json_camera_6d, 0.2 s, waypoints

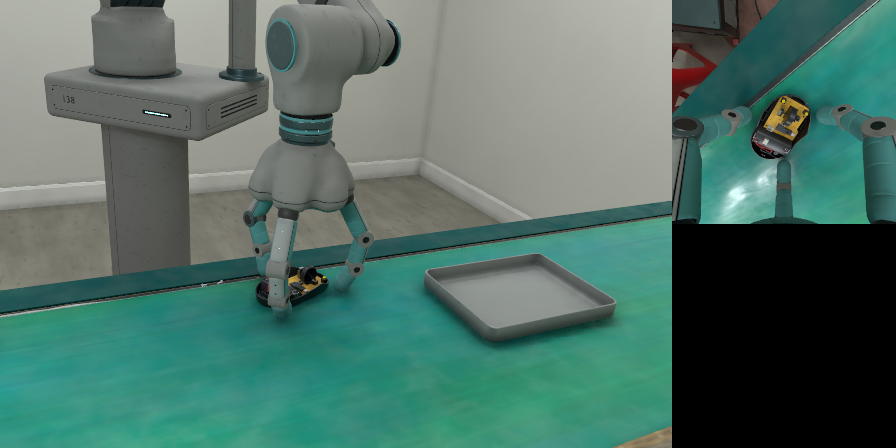R -48 70 768, -7 92 39, 72 32 -61, 94, tips 0 -56 179, 49 29 179, -49 28 179. Camera 388, 8 -92 -39
{"arm": {"position": [-0.048, 0.070, 0.768], "rotation": [0.685, -0.238, 0.689, 0.725, 0.319, -0.611], "gripper": 0.094, "thumb": [0.000, -0.056, 0.179], "index": [0.049, 0.029, 0.179], "middle": [-0.049, 0.028, 0.179]}}

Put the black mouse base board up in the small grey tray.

{"arm": {"position": [-0.048, 0.071, 0.768], "rotation": [0.685, -0.238, 0.689, 0.725, 0.319, -0.611], "gripper": 0.071, "thumb": [0.000, -0.044, 0.179], "index": [0.039, 0.023, 0.179], "middle": [-0.039, 0.022, 0.179]}}
